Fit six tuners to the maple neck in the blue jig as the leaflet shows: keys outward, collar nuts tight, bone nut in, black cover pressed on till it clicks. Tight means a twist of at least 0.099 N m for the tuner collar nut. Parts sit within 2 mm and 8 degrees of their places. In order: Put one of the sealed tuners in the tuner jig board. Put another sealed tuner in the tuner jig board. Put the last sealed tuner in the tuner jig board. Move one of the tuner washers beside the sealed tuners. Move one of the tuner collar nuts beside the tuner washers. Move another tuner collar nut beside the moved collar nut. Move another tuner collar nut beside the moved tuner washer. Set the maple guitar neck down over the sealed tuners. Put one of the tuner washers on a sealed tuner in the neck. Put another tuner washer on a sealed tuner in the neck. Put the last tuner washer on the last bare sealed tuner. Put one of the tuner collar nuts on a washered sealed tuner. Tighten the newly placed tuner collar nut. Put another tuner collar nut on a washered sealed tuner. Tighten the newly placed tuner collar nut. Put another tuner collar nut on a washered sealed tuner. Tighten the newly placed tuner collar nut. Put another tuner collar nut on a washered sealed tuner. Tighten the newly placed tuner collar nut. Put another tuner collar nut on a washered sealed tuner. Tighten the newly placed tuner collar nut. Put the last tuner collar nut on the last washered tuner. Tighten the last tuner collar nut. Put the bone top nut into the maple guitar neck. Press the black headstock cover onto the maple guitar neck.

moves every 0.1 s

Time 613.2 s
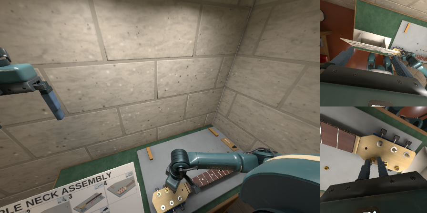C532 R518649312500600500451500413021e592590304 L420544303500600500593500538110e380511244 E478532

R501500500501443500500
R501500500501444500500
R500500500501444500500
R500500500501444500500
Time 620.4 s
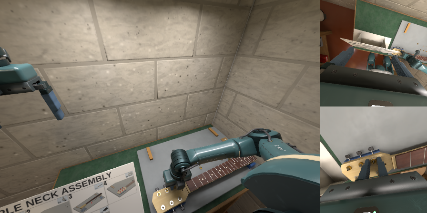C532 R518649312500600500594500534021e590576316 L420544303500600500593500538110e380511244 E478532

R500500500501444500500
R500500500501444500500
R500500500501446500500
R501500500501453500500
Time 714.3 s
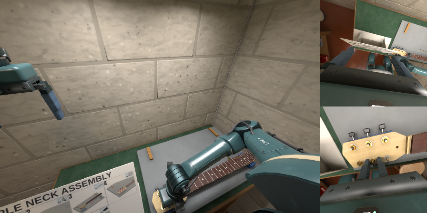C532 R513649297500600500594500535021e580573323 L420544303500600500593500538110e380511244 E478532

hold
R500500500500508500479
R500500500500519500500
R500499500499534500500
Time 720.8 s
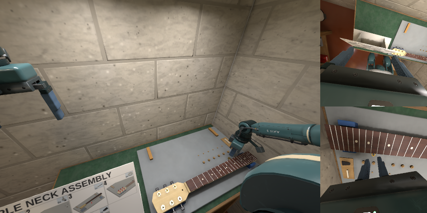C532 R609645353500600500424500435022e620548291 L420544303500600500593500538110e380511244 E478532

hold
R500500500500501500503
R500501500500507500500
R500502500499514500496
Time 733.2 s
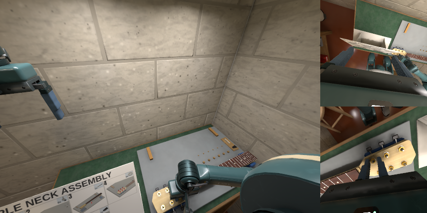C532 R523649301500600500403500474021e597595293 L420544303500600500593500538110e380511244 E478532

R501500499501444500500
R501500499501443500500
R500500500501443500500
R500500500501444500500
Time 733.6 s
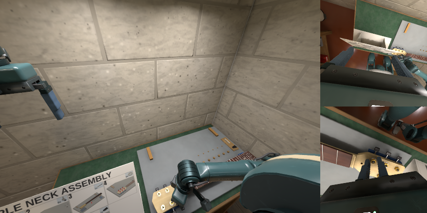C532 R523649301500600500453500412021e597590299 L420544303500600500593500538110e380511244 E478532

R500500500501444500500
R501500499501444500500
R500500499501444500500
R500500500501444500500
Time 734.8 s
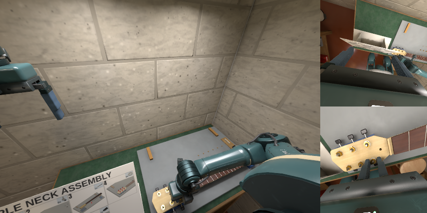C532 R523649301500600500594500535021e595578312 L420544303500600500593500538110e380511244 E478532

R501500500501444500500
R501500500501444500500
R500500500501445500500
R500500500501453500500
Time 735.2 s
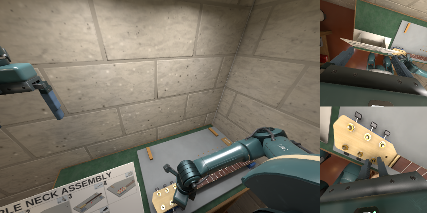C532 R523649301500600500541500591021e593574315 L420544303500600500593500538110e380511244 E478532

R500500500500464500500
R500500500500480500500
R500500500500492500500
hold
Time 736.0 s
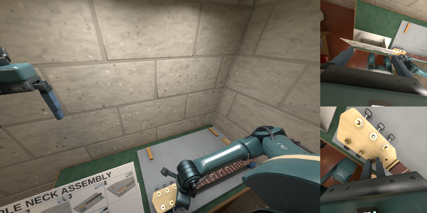C532 R523649301500600500535500594013e593573316 L420544303500600500593500538110e380511244 E478532

R500500500499548500495
R500500500499555500500
R500500500499556500500
R500500500499556500500
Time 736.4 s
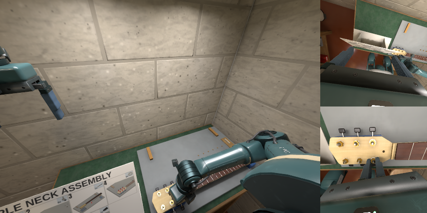C532 R523649301500600500591500542012e594576313 L420544303500600500593500538110e380511244 E478532

R500500501499557500500
R500500501499556500500
R500500501499555500500
R500500501499556499500
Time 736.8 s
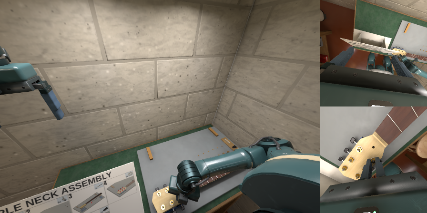C532 R523649301500600500593500464012e596580309 L420544303500600500593500538110e380511244 E478532

R500500501499556499500
R500500501499557500500
R500500501499556500500
R500500500499556500500e502506492
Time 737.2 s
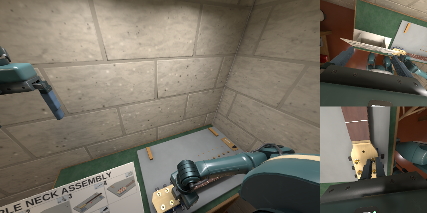C532 R523649301500600500538500408012e597584305 L420544303500600500593500538110e380511244 E478532

R501500500499556500500
R500500500499556500500
R500499500499556500500
R500499500499556500500
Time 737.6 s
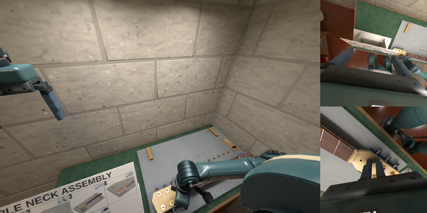C532 R523649301500600500459500409012e597588301 L420544303500600500593500538110e380511244 E478532

R500499499498556500500
R500499499498556500500
R499499499499556500500
R499499499499556500500
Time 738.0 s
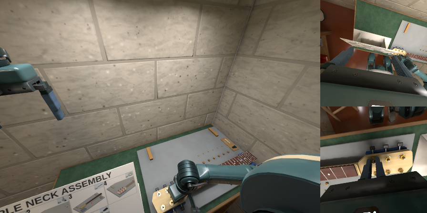C532 R523649301501600500406501467012e597593295 L420544303500600500593500538110e380511244 E478532

R499499499499556501500
R499499500499556501500
R498499500499555501500
R498498500499547501500
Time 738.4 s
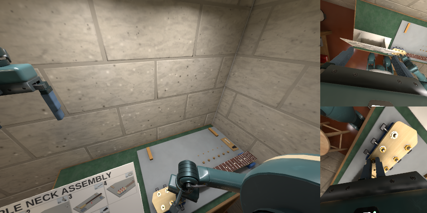C532 R523649301501600500410501543012e596599287 L420544303500600500593500538110e380511244 E478532

R498498500499534501514e497508490
R497499500500512501509
R498500500500489501500
R500501500501467501500
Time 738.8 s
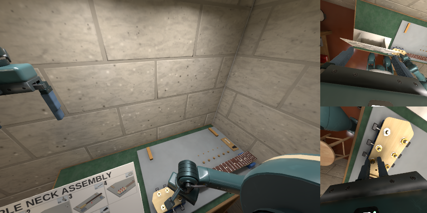C532 R523649301500600500413500550021e596600286 L420544303500600500593500538110e380511244 E478532

R501500500501452500500
R500500499501445500500
R500500499501444500500
R500500500501444500500
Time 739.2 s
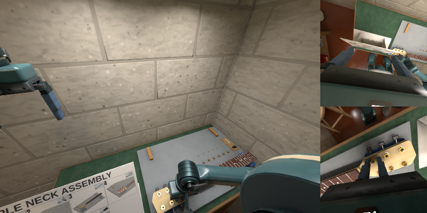C532 R523649301500600500403500474021e597595293 L420544303500600500593500538110e380511244 E478532

R500500500501444500500
R500500500502444500500
R501500499501444500500
R501500499501444500500
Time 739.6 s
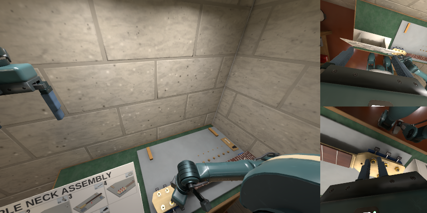C532 R523649301500600500452500412021e597589299 L420544303500600500593500538110e380511244 E478532

R500500500501444500500
R500500500501444500500
R500500500501444500500
R501500500501444500500
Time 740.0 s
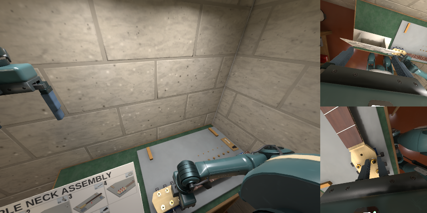C532 R523649301500600500531500405021e597585304 L420544303500600500593500538110e380511244 E478532

R500500500501444500500
R500500500501444500500
R500500500501444500500
R501500500501444500500
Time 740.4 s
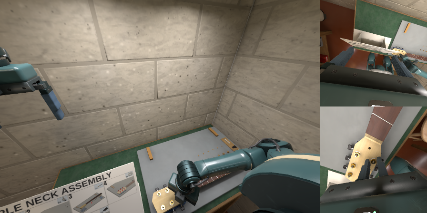C532 R523649301500600500590500456021e596581308 L420544303500600500593500538110e380511244 E478532

R501500499501444500500
R500500499501444500500
R500500500501444500500
R500500500500444500500
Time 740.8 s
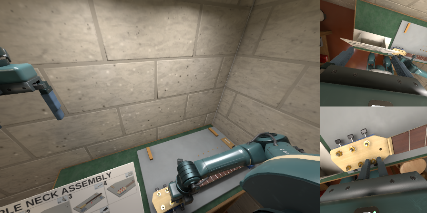C532 R523649301500600501594500535021e595577312 L420544303500600500593500538110e380511244 E478532

R501500500501444500500
R500500500501444501500
R500500500501445500500
R500500500501453500500
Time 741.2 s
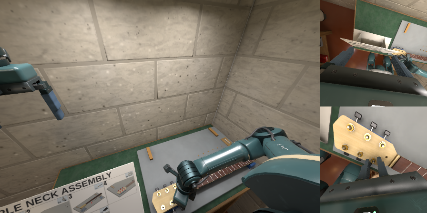C532 R523649301500600500542500591021e593574315 L420544303500600500593500538110e380511244 E478532

R500500500500464500500
R501500500500479500500
hold
hold
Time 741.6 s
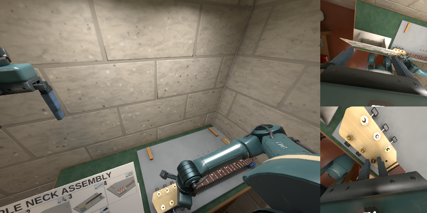C532 R523649301500600500517500599021e593572316 L420544303500600500593500538110e380511244 E478532

hold
R500500500500509500488
R500500500500519500500
R500500500499535500500
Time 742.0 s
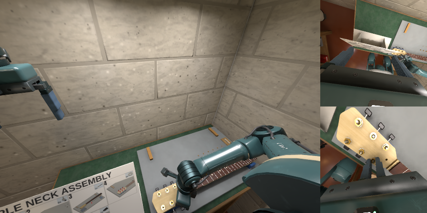C532 R523649301500600500535500594013e593573316 L420544303500600500593500538110e380511244 E478532

R499500500499548500495
R499500500499555500500
R499500500499555500500
R499500501499556500500e502507494
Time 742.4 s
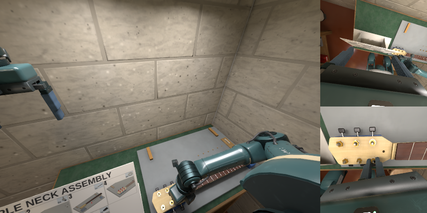C532 R523649301500600500590500543012e594576313 L420544303500600500593500538110e380511244 E478532

R500500501499556500500
R500500501499556500500
R500500501499556500500
R500500501499557500500
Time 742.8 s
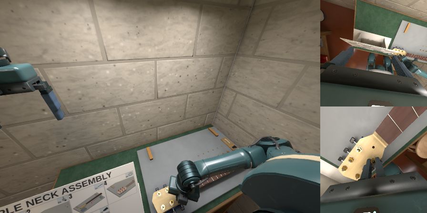C532 R523649301500600500593500464012e596580309 L420544303500600500593500538110e380511244 E478532

R500500501499556500500
R500500501499556500500
R501500501499556500500
R501499501499557500500
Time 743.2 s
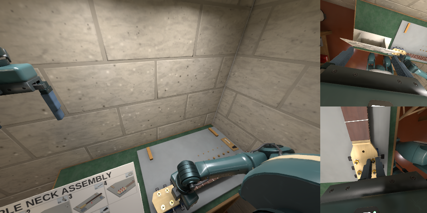C532 R523649301500600500539500408012e597584305 L420544303500600500593500538110e380511244 E478532

R501499500499557500500
R501499500499557500500e501508492
R501499500498556500500
R501499500498555500500
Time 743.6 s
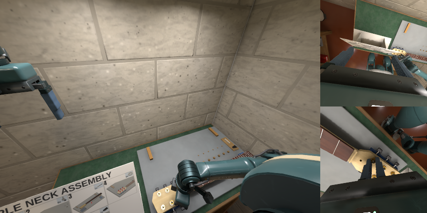C532 R523649301499600500459500409012e597587301 L420544303500600500593500538110e380511244 E478532

R500499499498556499500
R500499499499556499500
R500499499499556500500
R499499499499556501500
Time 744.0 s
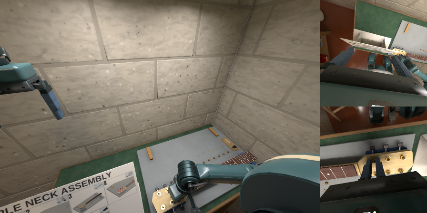C532 R523649301500600500406500466012e597593296 L420544303500600500593500538110e380511244 E478532

R499499499498557501500
R499499499498556501500
R498499499498554501500
R498498499499547501500
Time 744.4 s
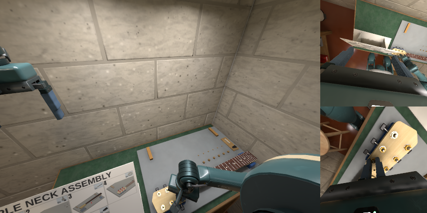C532 R523649301501600500410501543012e596598288 L420544303500600500593500538110e380511244 E478532

R498498500499535501514
R497499500500512501509
R497499500500489501500
R499500499501466500500
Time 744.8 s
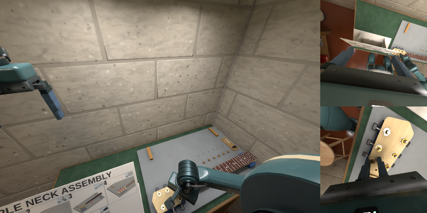C532 R523649301500600500413500549021e596600286 L420544303500600500593500538110e380511244 E478532

R501501499501451500500
R501500500501443500500
R500500500501442500500
R500500499501442500500
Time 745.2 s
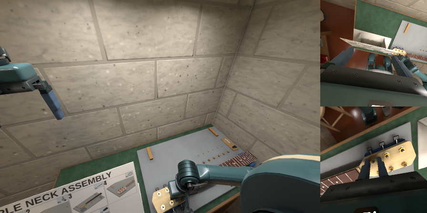C532 R523649301500600500404500471021e597594293 L420544303500600500593500538110e380511244 E478532

R500500499501441500500
R501500500501442500500
R501500500501442500500
R500500500501442500500
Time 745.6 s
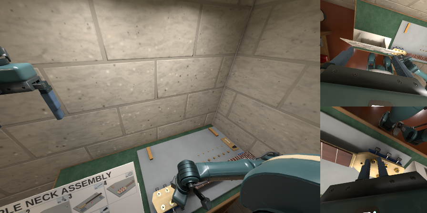C532 R523649301500600500457500410021e597589300 L420544303500600500593500538110e380511244 E478532

R500500499501441500500
R500500500501442501500
R500500500501442501500
R500500500501442500500
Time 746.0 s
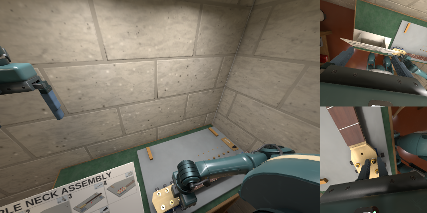C532 R523649301500600500538500408021e597584305 L420544303500600500593500538110e380511244 E478532

R501500499501442500500
R501500500501442500500
R500500500501442500500
R500500500501442500500
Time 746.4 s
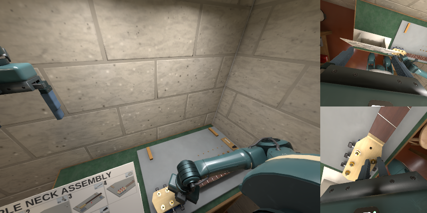C532 R523649301500600500594500467021e596581309 L420544303500600500593500538110e380511244 E478532

R500500500501443501500
R501500500501450501500
R500500499501459500500
R500500499500476500500
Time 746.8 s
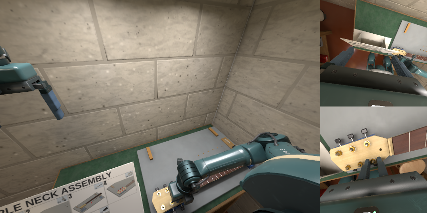C532 R523649301500600500595500532021e595577312 L420544303500600500593500538110e380511244 E478532

R500500500500491500500
hold
hold
R500500500500509500479
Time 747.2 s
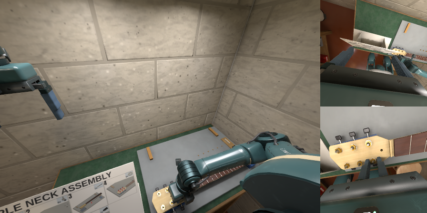C532 R523649301500600500594500534020e595577312 L420544303500600500593500538110e380511244 E478532

R499500500500519500500
R500500500499535500500e501502497
R500500500499547500500
R500500500499554500500
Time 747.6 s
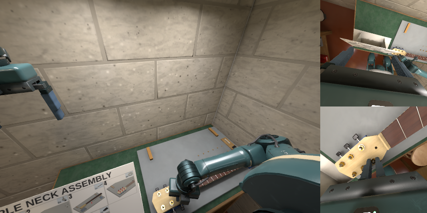C532 R523649301500600500598500481012e595578311 L420544303500600500593500538110e380511244 E478532

R500500500499555500500
R500500500498556500500
R500500500498556500500
R500500500498556500500
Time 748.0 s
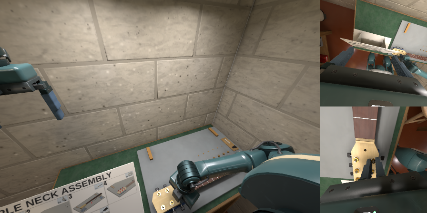C532 R523649301500600500554500416012e596583307 L420544303500600500593500538110e380511244 E478532

R500500500499555500500
R500500500499555500500
R500500500499555500500
R500499500498555500500
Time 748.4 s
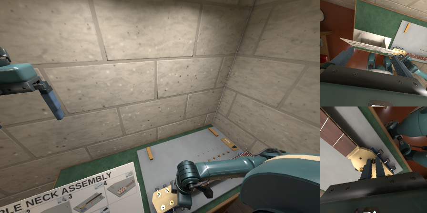C532 R523649301500600500478500402012e597587302 L420544303500600500593500538110e380511244 E478532

R500499500498556500500
R500499500499556500500
R500499500499555500500e500509489
R500499500498555500500
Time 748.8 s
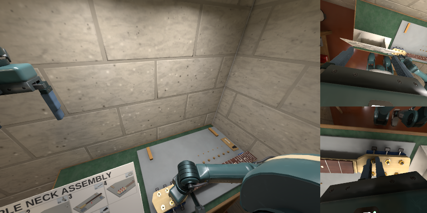C532 R523649301500600500415500447012e597591297 L420544303500600500593500538110e380511244 E478532

R499499500498553501500
R499499500499546501500
R499499500499536500500
R499499500499520500500
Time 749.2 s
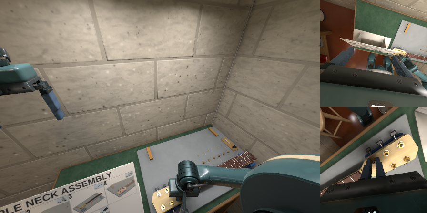C532 R523650301501600500400501504012e597596292 L420544303500600500593500538110e380511244 E478532

R499499500500508501500
hold
hold
R499499500500500500515
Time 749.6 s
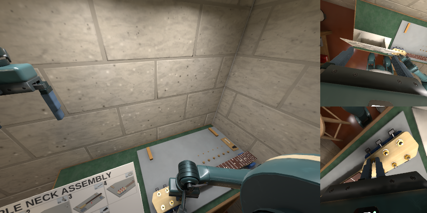C532 R523650301500600500400500507012e597596291 L420544303500600500593500538110e380511244 E478532

R499499500500500500510
hold
hold
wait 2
L500501500
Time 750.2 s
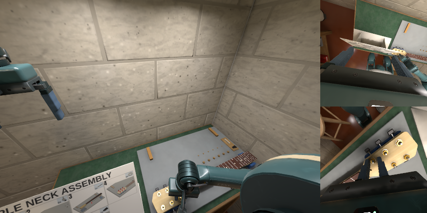C532 R523649301500600500400500507022e597596291 L420544303500600500593500538110e380511244 E478532

Re500502502 L500504500e500504500
R500499500e500506504 L500508500e500509500
Re500510504 L500512500e500513500
Re500513505 L500515500e500515500
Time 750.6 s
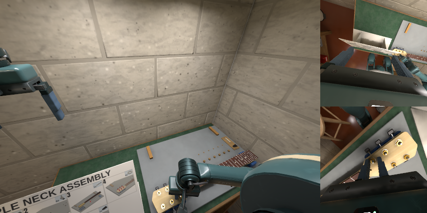C532 R521644297500600500400500508022e595594287 L419543300500600500593500537110e378510242 E478532

Re500516505 L500517500e500518500
Re499518506 L500519500e500520500
R501500500e499518506 L500520500e500520500
Re498517506 L500519500e500519500
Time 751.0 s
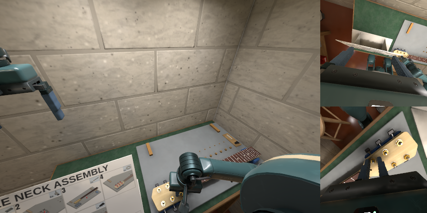C532 R523639297500600500400500508022e596595290 L420546300500600500593500537110e380512241 E478532

Re498516506 L500517500e500518500
Re497515505 L500516500e500516500
R500501500e498512504 L500513500e500512500
Re498508503 L500508500e500508500
